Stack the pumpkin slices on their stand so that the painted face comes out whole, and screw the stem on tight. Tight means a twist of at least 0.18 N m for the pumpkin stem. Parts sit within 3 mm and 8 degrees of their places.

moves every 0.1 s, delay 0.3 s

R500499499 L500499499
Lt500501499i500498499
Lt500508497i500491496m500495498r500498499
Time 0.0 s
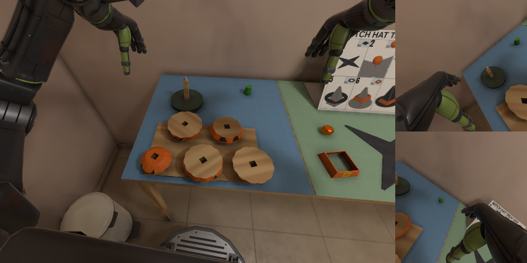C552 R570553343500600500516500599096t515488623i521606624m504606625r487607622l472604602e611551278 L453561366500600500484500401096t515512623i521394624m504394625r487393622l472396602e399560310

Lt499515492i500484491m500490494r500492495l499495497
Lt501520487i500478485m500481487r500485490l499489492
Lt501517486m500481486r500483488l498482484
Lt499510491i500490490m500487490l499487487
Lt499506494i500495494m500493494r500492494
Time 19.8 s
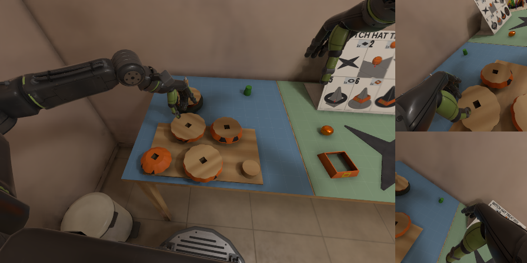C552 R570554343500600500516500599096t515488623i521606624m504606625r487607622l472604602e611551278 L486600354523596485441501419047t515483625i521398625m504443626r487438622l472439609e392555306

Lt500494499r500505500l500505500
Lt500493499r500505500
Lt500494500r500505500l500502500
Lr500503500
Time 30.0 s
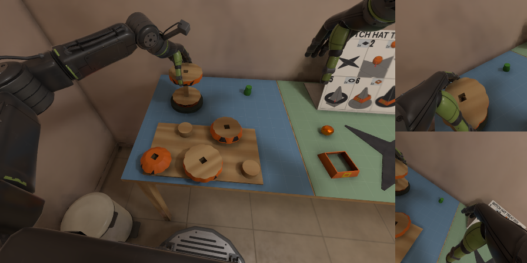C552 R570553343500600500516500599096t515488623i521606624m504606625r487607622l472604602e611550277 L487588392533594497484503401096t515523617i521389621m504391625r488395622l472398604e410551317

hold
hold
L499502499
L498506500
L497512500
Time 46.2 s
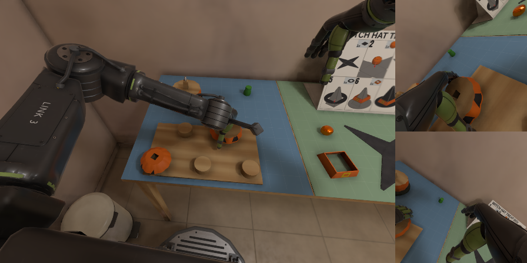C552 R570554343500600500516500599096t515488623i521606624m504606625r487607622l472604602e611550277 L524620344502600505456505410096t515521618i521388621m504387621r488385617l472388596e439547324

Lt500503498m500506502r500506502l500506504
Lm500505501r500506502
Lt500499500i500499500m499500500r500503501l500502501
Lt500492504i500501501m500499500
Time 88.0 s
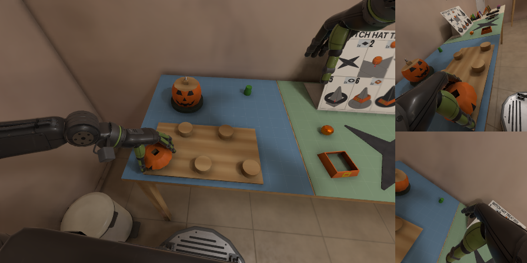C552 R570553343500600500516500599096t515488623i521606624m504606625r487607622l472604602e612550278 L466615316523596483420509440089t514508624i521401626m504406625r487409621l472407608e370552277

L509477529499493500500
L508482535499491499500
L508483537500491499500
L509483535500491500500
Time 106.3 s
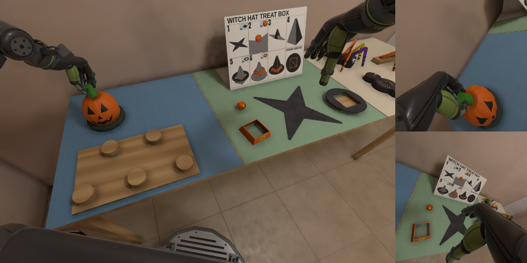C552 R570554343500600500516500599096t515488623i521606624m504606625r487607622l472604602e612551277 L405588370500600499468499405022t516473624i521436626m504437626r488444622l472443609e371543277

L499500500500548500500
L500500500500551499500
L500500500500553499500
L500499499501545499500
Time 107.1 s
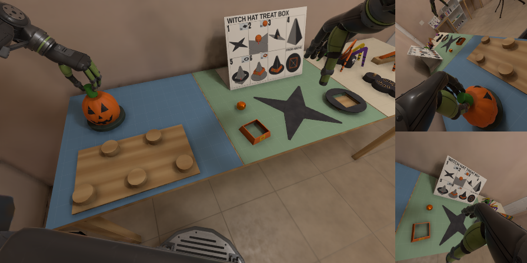C552 R570554343500600500516500599096t515488623i521606624m504606625r487607622l472604602e612551277 L405589370501600500400501507022t516474624i521437626m504437625r488444622l472443609e389544303

L499501499500497501500t498495499i500508498
L499502499500491501500t499498500i500503500m500501500
L498502499500473501500t500501500i500499500m500499500r500499500l500499500e475498472
L498502499500455500500t501503500i499497500m500497500r500497500l500497500e464498457
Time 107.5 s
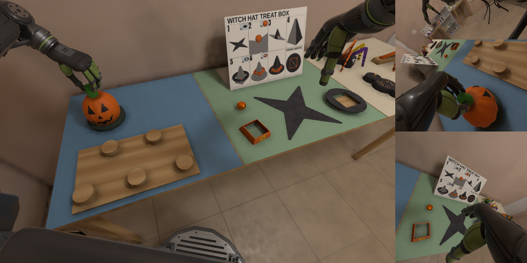C552 R570554343500600500516500599096t515488623i521606624m504606625r487607622l472604602e612551278 L405589370501600500400501510022t516474624i521437626m504437625r488444622l472443609e389544303

L497500498500448499500t501505500i499495500m500495500r500494500l500494500e466500454
L498499498500449499500t500506500i499493499m500491500r500485500l499486500
L500498498501452500500t500502500i500494499m500492500l500486500
L501498498501455500500m500496500
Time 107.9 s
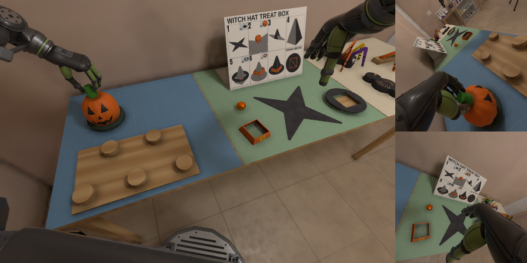C552 R570554343500600500516500599096t515488623i521606624m504606625r487607622l472604602e612551277 L404589370500600499411499455029t516477625i521432626m504434626r488441622l472440609e377543288

L501498498501458500500t500498500i501500500l501496500
L501499499501458500500
L501499499500458500500i500502500
L501499498500457499500e503493506
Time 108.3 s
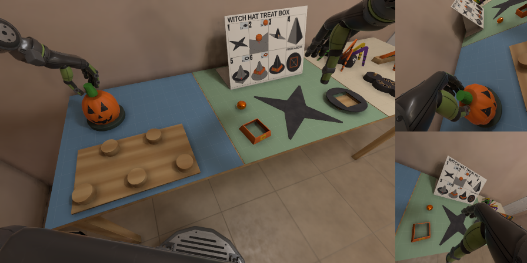C552 R570553343500600500516500599096t515488623i521606624m504606625r487607622l472604602e612550278 L404589370500600500458499409037t515479625i521426625m504427626r488428622l472426609e371544277

L501498499500454500500
L501498499500451500500
L502499499500449500500
L502499499500446501500e525485538
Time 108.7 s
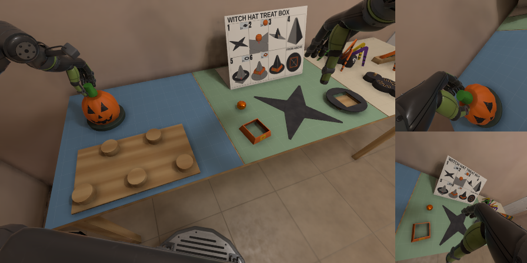C552 R570554343500600500516500599096t515488623i521606624m504606625r487607622l472604602e612551278 L404589369501600500513499401035t515478625i521428625m504428626r488428622l472426609e371542278

L501498499499445501500e531484541
L501498499499445500500e534487541
L502498499499445500500e536493539
L502498499499454500500t500490500i500510500m500510500r500509500l500509500e532497532
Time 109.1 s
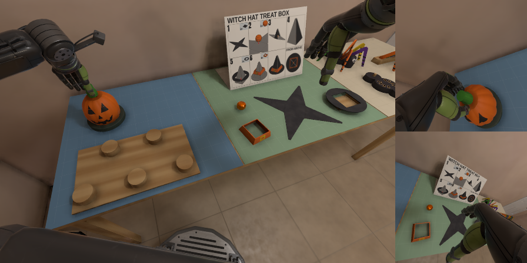C552 R570554343500600500516500599096t515488623i521606624m504606625r487607622l472604602e612550278 L405589369501600501584500446035t515478625i521428625m504428626r488428622l472426609e381536292

L501499498499477501500t500488500i500512500m500513500r500512500l500512500
L500498498499496500500t500496500i500504500m500503500r500506500l500506500
L500499497499505500500t500495498i500502499m500498499r500502500l500502500
L500500498500515500500t500493497i499502498
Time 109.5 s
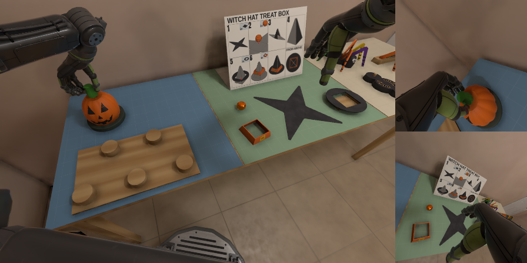C552 R570554343500600500516500599096t515488623i521606624m504606625r487607622l472604602e612551277 L405589369500600501600500503027t515474625i521432626m504432626r488432622l472430610e392535304

L499499499500533500500t499490497i499506498m501502499r500501500l500502500
L498498499500547500500t499491498r500503500l500503500
L498498498500553500500e468507463
L499498498500555500500e470509460
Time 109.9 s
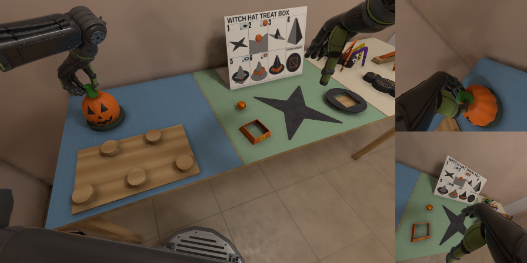C552 R570554343500600500516500599096t515488623i521606624m504606625r487607622l472604602e612551277 L405589369500600500599500488025t516473624i521432626m504434625r488437622l472435609e387536299

L499499499500555500500i500507499e474513462
L500499499501554500500e479515466
L500499499501550499500e485512473
L501499499501547499500
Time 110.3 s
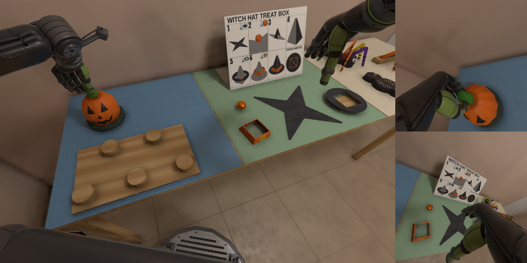C552 R570553343500600500516500599096t515488623i521606624m504606625r487607622l472604602e612550278 L404588369500600499562499421023t516471624i521432626m504435625r488440622l472438609e375539284

L501500499501545500500
L501500499501543500500
L501500499500542500500
L501500499500542500500
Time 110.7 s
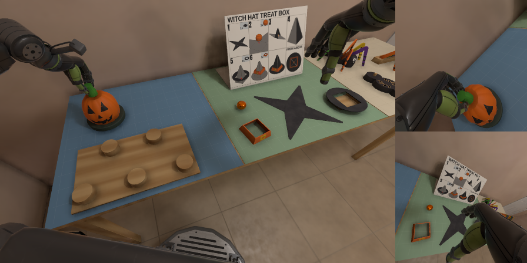C552 R570553343500600500516500599096t515488623i521606624m504606625r487607622l472604602e612550278 L404588370500600500486500401022t514471624i521432626m504435625r488440622l472438609e370543276

L501499499500543499500t502494499i500507499
L501499499500546499500
L502500499500549500500
L503500498500551500500i500508498
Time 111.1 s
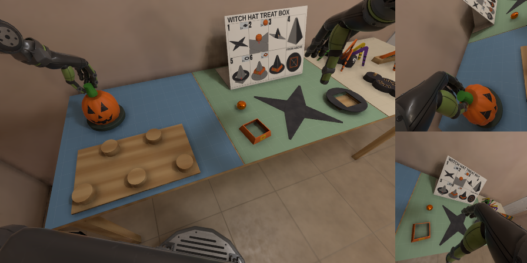C552 R570553343500600500516500599096t515488623i521606624m504606625r487607622l472604602e612550278 L404588370500600500437500422022t514471624i521432626m504435625r488440622l472438609e373543281

L502500498500551500500
L502500498500540500500
L502499498500520500500
hold
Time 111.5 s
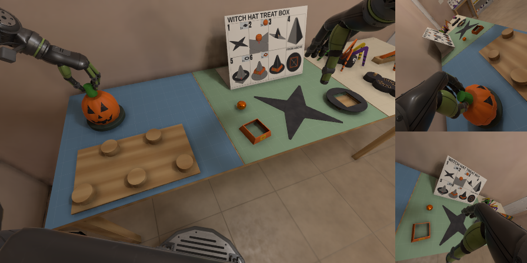C552 R570553343500600500516500599096t515488623i521606624m504606625r487607622l472604602e612550278 L405588370500600500401500484023t515471624i521433626m504435625r488440622l472438609e385543298

hold
hold
L501500500500496500500t501496499i500502499
L501500500500490500500t501500500i500499500m500501500
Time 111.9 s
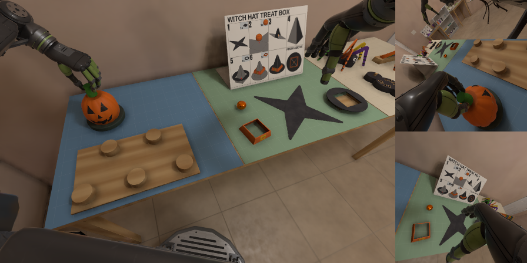C552 R570553343500600500516500599096t515488623i521606624m504606625r487607622l472604602e612550278 L405588370501600500401501511023t515473625i521434626m504435625r488440622l472438609e390544303

L500500499500474501500t500502500i500498500m500498500r500498500l500498500e476498475
L499500499500458501500t500504500i500496500m500495500r500495500l500495500e466498459
L499499498500450500500t500505500i500494500m500492500r500488500l500490500e466500454
L500498497500449499500m500495501r500490500l501490500e473503458
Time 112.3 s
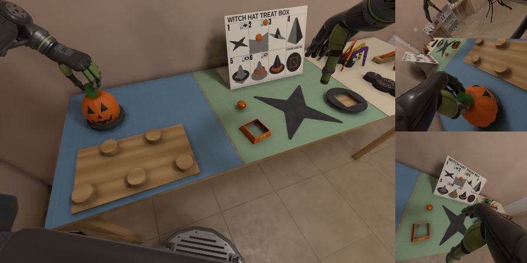C552 R570553343500600500516500599096t515488623i521606624m504606625r487607622l472604602e612550278 L405589370500600500400500500025t515474625i522433626m504436625r488440622l472438609e385544298

L501496499501452499500t500502500e480501465
L501499499501455499500i499500500
L501497500501457500500
L501498499501458500500t500499500
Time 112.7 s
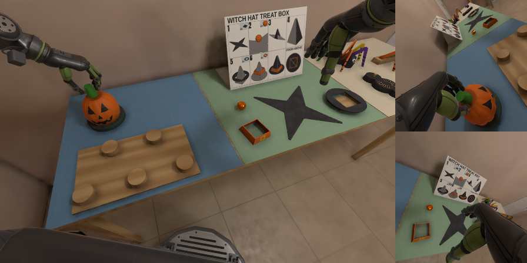C552 R570554343500600500516500599096t515488623i521606624m504606625r487607622l472604602e612551278 L404589370500600499425499434036t515479625i522427626m504428625r488429622l472427610e373544281

L501498499501458500500
L501498498500457500500
L501498498500454500500e507492513
L501498498500452500500e511488521
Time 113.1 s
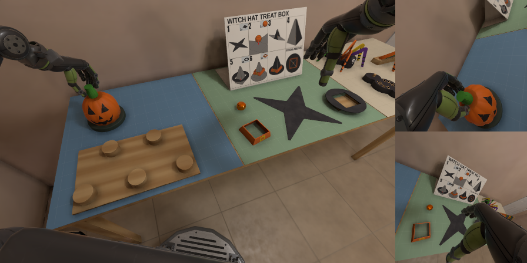C552 R570555343500600500516500599096t515488623i521606624m504606625r487607622l472604602e612551277 L404590370500600500479500402036t515479625i521428626m504428626r488428622l473426610e370545276

L500497499500449500500e517487530
L501498499500446500500e524486538
L501500499499445501500e529488541
L502499499499445501500e534490542
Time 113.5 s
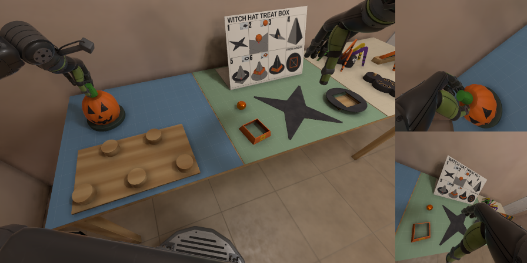C552 R570554343500600500516500599096t515488623i521606624m504606625r487607622l472604602e612551278 L405589369501600500554500416035t515478625i521428626m504428626r488428622l473426610e374541284

L502499498499444500500e536493540
L502499498499452500500t500491500i500509500m500509500r500509500l500507500e533497533
L502498498499474500500t500496499i500503499m500502499r500507500
L501499498499495500500i500503499m500503499r500504500l500504500
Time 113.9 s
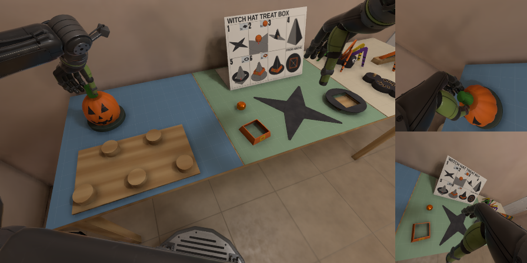C552 R570554343500600500516500599096t515488623i521606624m504606625r487607622l472604602e612551277 L405589369501600501596500472035t515478625i521428626m504428626r488428622l473426610e387537300

L500499498499505500500t500499500i500502500m500506500r500506500l500505500
L499499498500513500500t500501500i500499500m500505500l500505500
L499499499500531500500t500502500m500505500l500505500
L500499500500546500500t500497499i500503499m500500499
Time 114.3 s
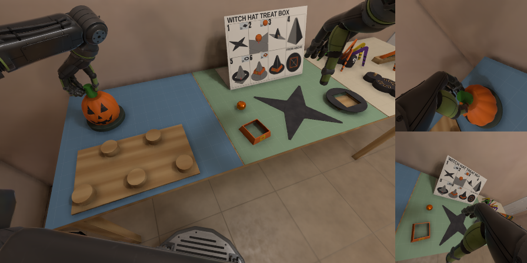C552 R570554343500600500516500599096t515488623i521606624m504606625r487607622l472604602e612551277 L405589369500600500600500503027t515474624i521431625m504433625r488434622l473432610e391536303

L500498499500553500500t500492498i500506499m500501499
L500498499500554500500e471508462
L500498500501554500500t500494499e475509463
L501498500501553499500m500502499e479511466
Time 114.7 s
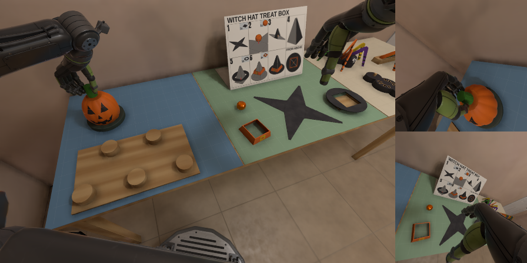C552 R570554343500600500516500599096t515488623i521606624m504606625r487607622l472604602e612551277 L405589369500600500589500454024t515474624i521432625m504437625r488440622l473437610e380539293

L501498499500550499500
L501499499500547500500
L501499499501544500500
L501499499501542499500
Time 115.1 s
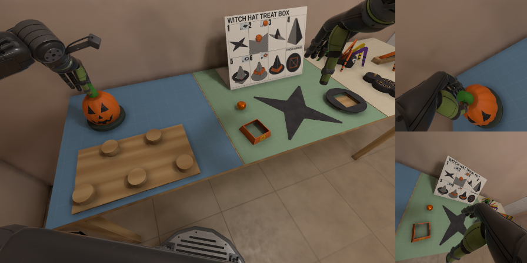C552 R570554343500600500516500599096t515488623i521606624m504606625r487607622l472604602e612551278 L404590370500600499529499404023t515472624i521432625m504437625r488440622l473438610e372543279

L501499499500541499500
L502499499500542500500
L502498499500544500500
L502498499500547500500
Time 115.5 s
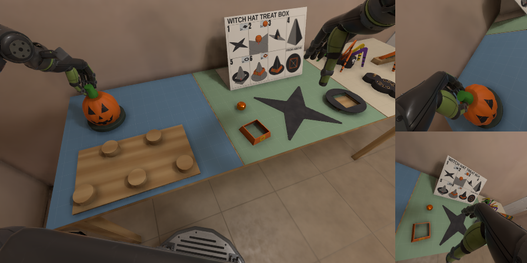C552 R570555343500600500516500599096t515488623i521606624m504606625r487607622l472604602e612551277 L404590370500600500466500406023t515472624i521432625m504436625r488440622l473438610e370545277

L502498499500551500500
L502498499500554500500
L502499498501554500500t501496499
L502498497501538500500m500502500
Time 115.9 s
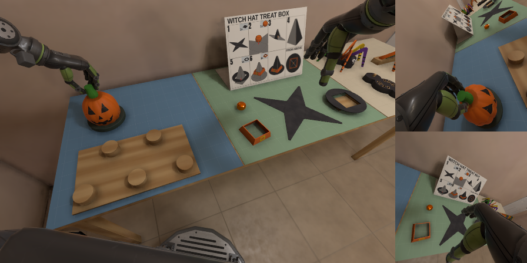C552 R570554343500600500516500599096t515488623i521606624m504606625r487607622l472604602e612551277 L404590370500600500415500448023t515472624i521432625m504436625r488440622l473438610e377545289

L502498497500517500500
Lt500493499m500501500
Lt500495499i500502500
Li500501500
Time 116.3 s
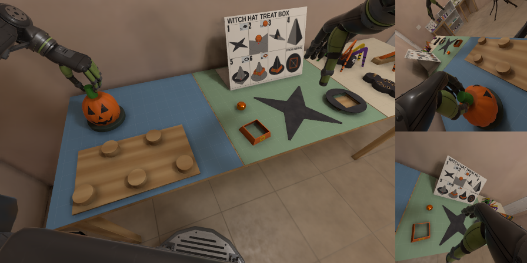C552 R570555343500600500516500599096t515488623i521606624m504606625r487607622l472604602e612551277 L405589370501600500400501509023t516473624i521434625m504437625r488440622l473438610e389546303

L500499499500497501500t500498500m500501500
L500499499500494501500t500501500i500500499m500499500
L500499499500479501500t500503500i500498500m500497500r500497500l500497500e481498479
L499500499500459501500t500505500i500495500m500495500r500495500l500495500e466498461
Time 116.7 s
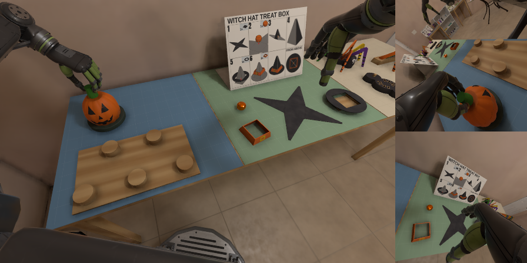C552 R570554343500600500516500599096t515488623i521606624m504606625r487607622l472604602e612551277 L405590370501600500401501510023t515474624i521434625m504437625r488440622l473438610e389546303

L498499497500450500500r500495500l500495500
L499497497501449499500t500502500
L501498498501451499500i499500500m500497500r500496500l500496500
L502498499501455500500i500501500m500497500r500495500l500495500
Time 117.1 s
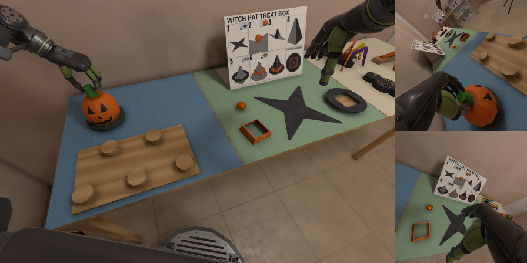C552 R570554343500600500516500599096t515488623i521606624m504606625r487607622l472604602e612551277 L404590370499600499405499469031t515477624i521430625m504433625r488436622l473434610e377545289

L502498499501457500500r500494500l500494500
L501498499501458500500r500495500l500495500
L501499499500458500500
L501498499500457500500i500499500l500499500
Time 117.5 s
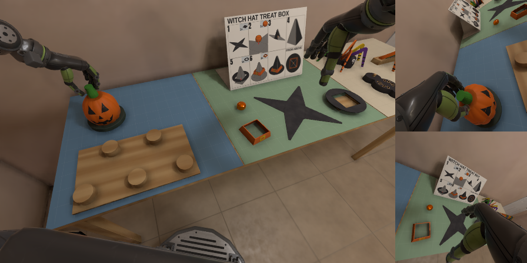C552 R570554343500600500516500599096t515488623i521606624m504606625r487607622l472604602e612551278 L404590370500600499447499415034t515478624i521429625m504429625r488431622l473429610e371546277

L501498499500455500500e506492512
L501498499500452500500e510489519
L501498499500449500500e516488528
L501499499500447500500e522489536
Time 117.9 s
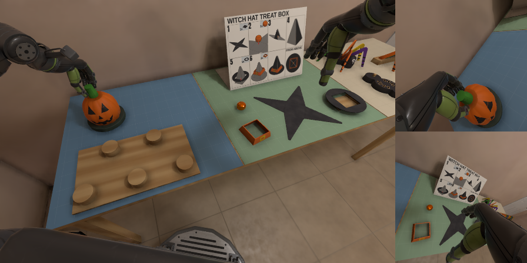C552 R570554343500600500516500599096t515488623i521606624m504606625r487607622l472604602e612551278 L404590370500600499508499400035t515479624i521429625m504429626r488427622l473425610e371545278

L501498499500446501500e527488539
L501499498499445501500e532490541
L501498498499445500500e535494540
L501498499499449500500t500494500i500505500m500506500r500507500l500505500e534494535
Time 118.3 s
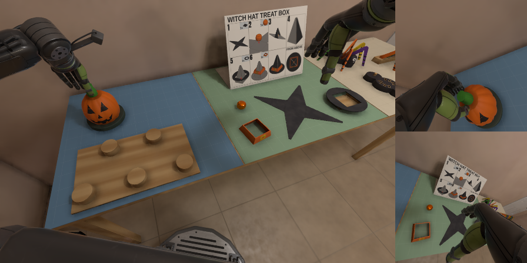C552 R570553343500600500516500599096t515488623i521606624m504606625r487607622l472604602e612551278 L405589370501600501574499433035t515479624i521428625m504429626r488427622l472425610e379540291

L501499499499469500500t500488500i500511500m500512500r500513500l500511500e523495521
L501499498499491500500t500488500i500511500
L500499497499503500500t501497499i500501499m500500499r500504500l500505499
L500499498499511500500t501494497i500502498
